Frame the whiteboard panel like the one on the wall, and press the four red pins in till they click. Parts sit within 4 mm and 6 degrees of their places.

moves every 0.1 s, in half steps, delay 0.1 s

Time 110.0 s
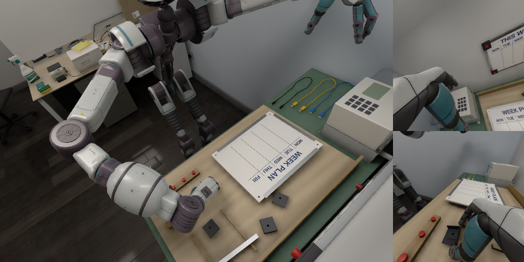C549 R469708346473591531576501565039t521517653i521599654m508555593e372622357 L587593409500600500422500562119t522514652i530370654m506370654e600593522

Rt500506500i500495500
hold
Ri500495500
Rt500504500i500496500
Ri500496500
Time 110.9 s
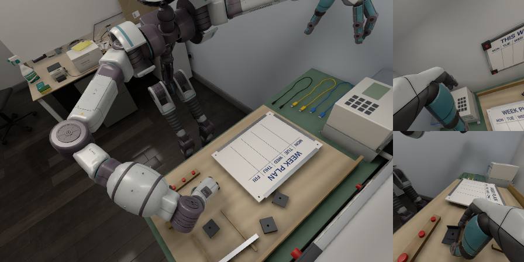C549 R469708346473591530576501565029t521524653i522592655m508555593e372622357 L587593409500600500422500562119t522514652i530370654m506370654e600593522

Rt500511498i501489498
Rm500500496
Rt500512498i501489498m500500496
Rm500500496
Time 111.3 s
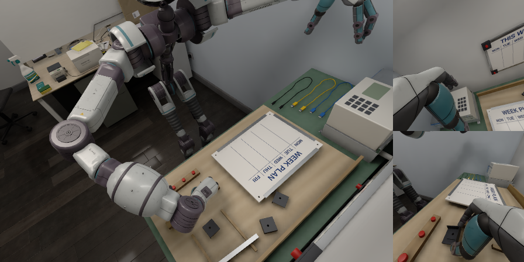C549 R469708346473591530576501565027t521525653i522590654m509554588e372622357 L587593409500600500422500562119t522514652i530370654m506370654e600593522

Rt501512498m500500496
R500498500
R500488500m500500496
R500474500
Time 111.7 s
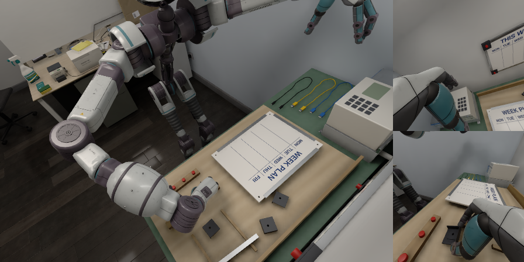C549 R469708346473591531576501565026t521525653i522590654m509554584e372622357 L587593409500600500422500562119t522514652i530370654m506370654e600593522

R500456500m500500496
R502442500e487474502
R507432505496500497500m500501498e483466503
R516434511491500492500e477468506
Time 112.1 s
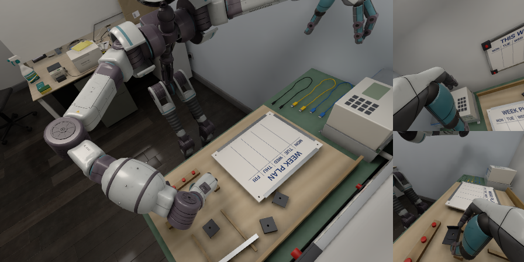C549 R469698346473592530576501565026t521525653i522590654m509554579e370619357 L587593409500600500422500562119t522514652i530370654m506370654e600594522

R528450522483500484500e466474510
R537474531475500479500e466484510
R544490537470498474500e463490511
R546492537469498472500
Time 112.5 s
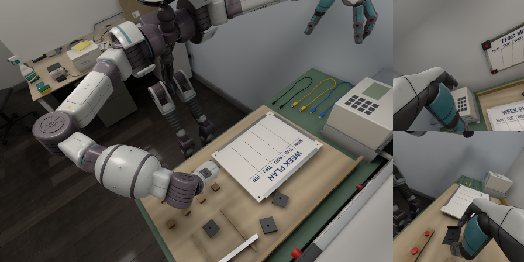C549 R476690350484597516576501565027t521525653i522590654m509555579e364613359 L587593409500600500422500562119t522514652i530370654m506370654e600594522

R546496537471500472500 L500500500
R544496537471500472500
R544496537469500472500
R546496537469498472500e480494506
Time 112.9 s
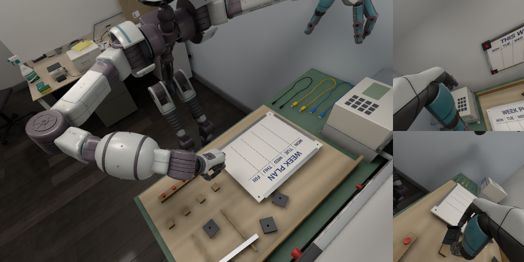C549 R486689357504600494576500565027t521525653i522590654m509555579e358612361 L587593409500600500422500562119t522514652i530370654m506370654e600593523

R546498537469498472500
R545500539468498474500
R546498537469500472500
R544500539471498472500
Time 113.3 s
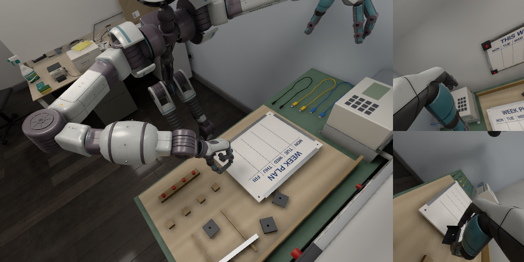C549 R497688364523593472575501566027t521525653i522590654m509555579e355611362 L587593409500600500422500562119t522514652i530370654m506370654e600594522

R542502538471498472500
R544504539470498474500
R544504537470496476500e504560499
R542504536470496476500e506578501
